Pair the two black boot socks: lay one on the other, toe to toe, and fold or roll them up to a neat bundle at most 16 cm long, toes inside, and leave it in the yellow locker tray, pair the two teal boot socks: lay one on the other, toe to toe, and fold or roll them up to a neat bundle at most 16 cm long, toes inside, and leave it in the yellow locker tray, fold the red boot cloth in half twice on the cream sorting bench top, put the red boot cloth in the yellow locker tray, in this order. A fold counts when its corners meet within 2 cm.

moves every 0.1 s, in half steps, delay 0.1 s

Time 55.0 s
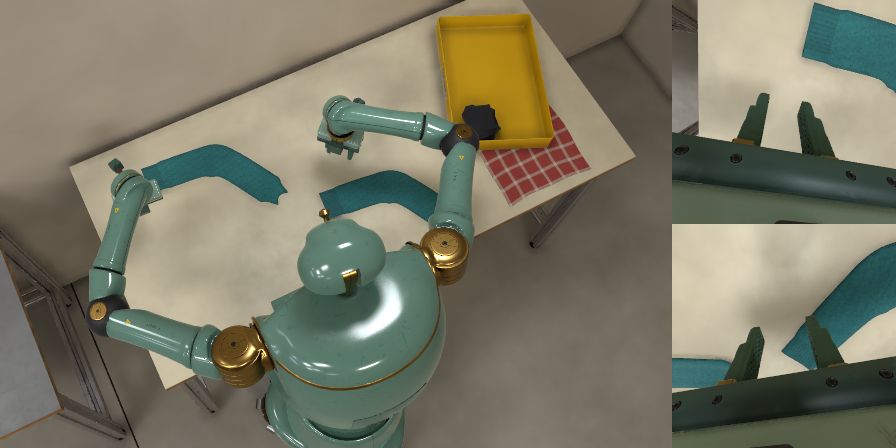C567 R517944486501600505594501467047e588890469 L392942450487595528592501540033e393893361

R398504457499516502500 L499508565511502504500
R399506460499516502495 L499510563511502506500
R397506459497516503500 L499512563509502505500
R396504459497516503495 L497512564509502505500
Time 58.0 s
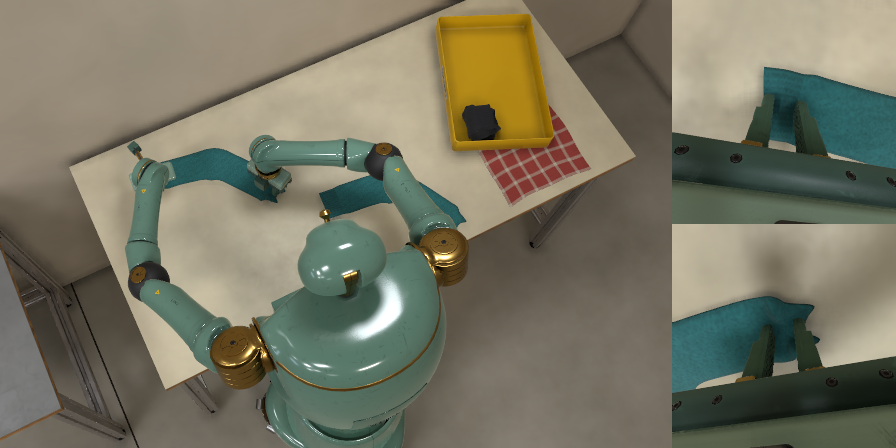C567 R473967470499600502583502445013e544902462 L393966478483590541593501537013e410905384

R492506506500500500495 L511506504499500497493
R492506506 L511506506
R492506506498500499495 L511506506
R494506505
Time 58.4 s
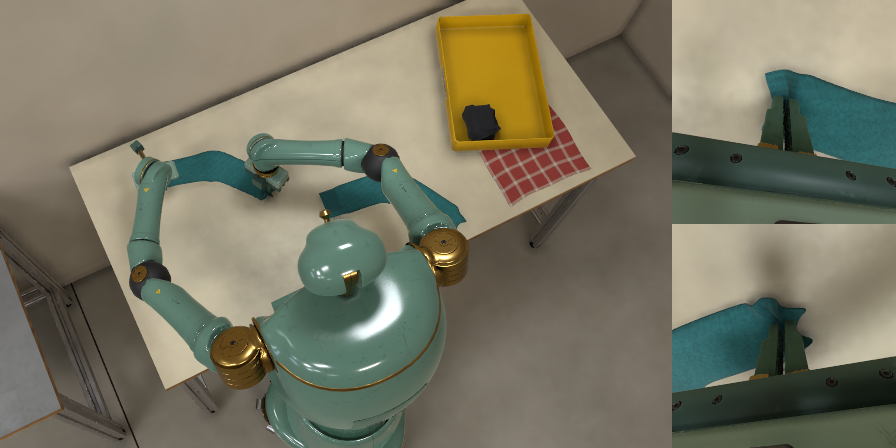C567 R471967471499600502584502445002e542902461 L395966479483590541593500537004e410906385

hold
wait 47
R500502500 L503500499
R504470501 L504470499
R509434499 L507434498
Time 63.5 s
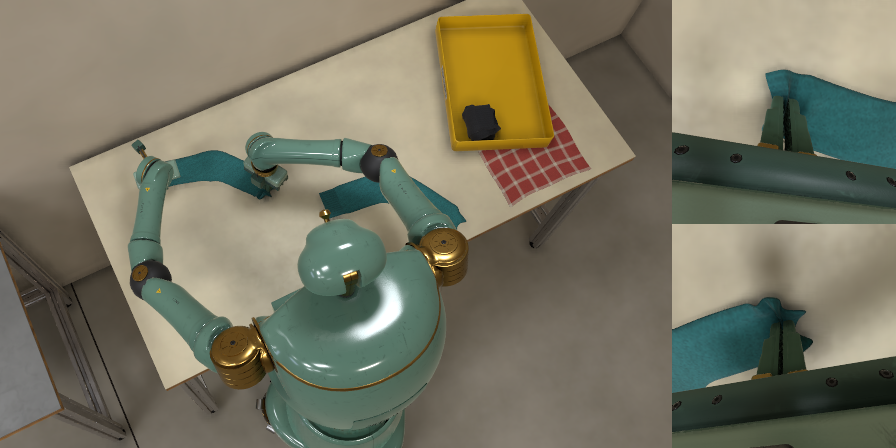C567 R471967471499600502584502445002e541902461 L396966479483590541593500537004e411906385

R520408496 L520406496
R534402492 L533402494
R544402493 L544402495
R544408493 L544410495
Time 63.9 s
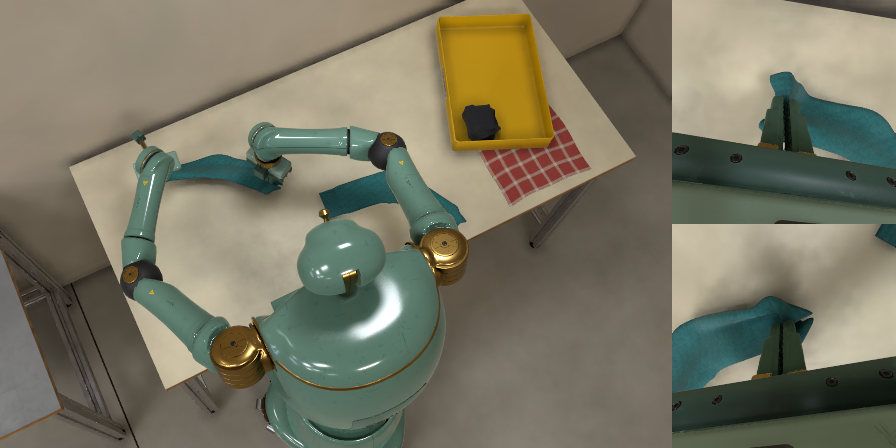C567 R474950471498600502584503445002e547893465 L400950478484590541593500537004e406900384

R530440493 L529442494e493468502
R512476495 L511478497
hold
R500500500 L500500500
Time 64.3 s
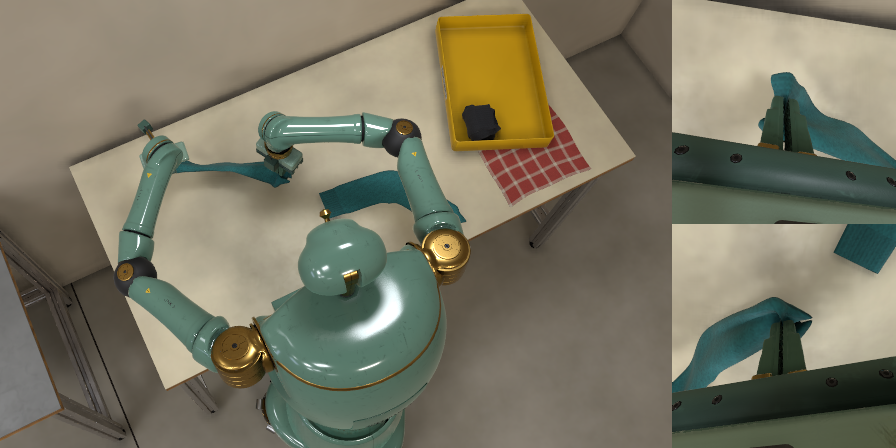C567 R481938470499600502584502445002e553885468 L406937477483590541593500537004e405894384

hold
hold
R501498498 L503498499
L504498501
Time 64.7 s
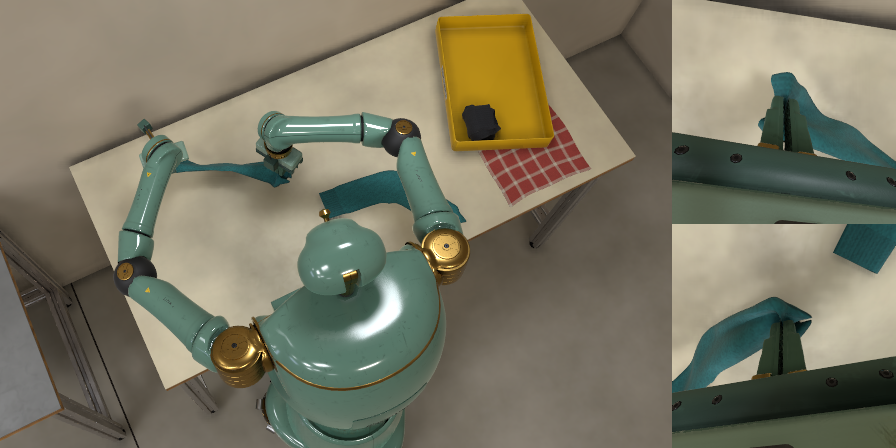C567 R481938470499600501584502445002e552885468 L406937477484590541593500537004e405894384

hold
hold
hold
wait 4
B499496496
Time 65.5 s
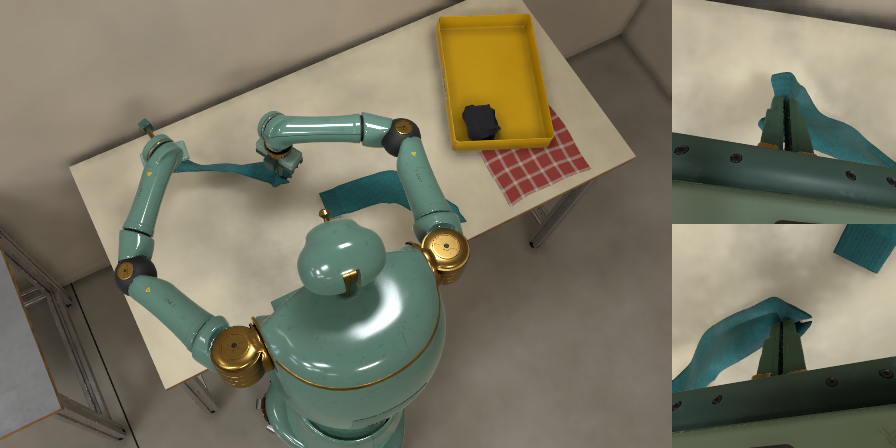C567 R481938470499600501584502445002e552885469 L406937478484590541593500537004e405893384

B496486484
B493474468
B490464457
B488461453
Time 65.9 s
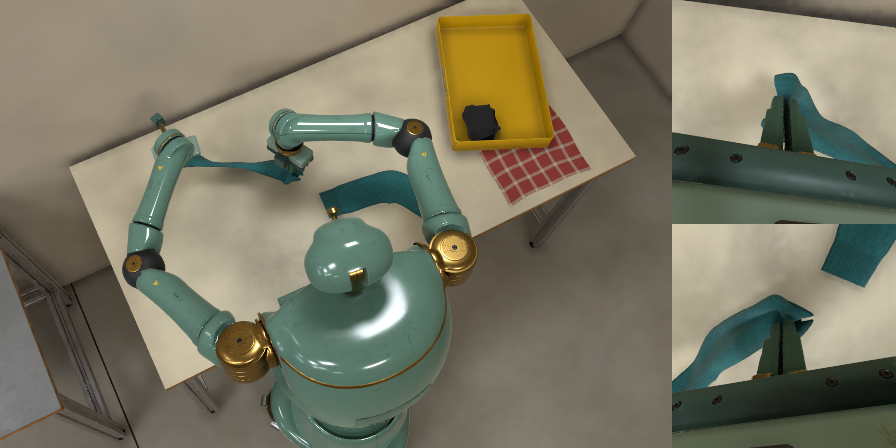C567 R491938473500600502581501441002e564885468 L417938484486590542595500532004e413894391

B489465458
B493474469
hold
R494500498501500498500
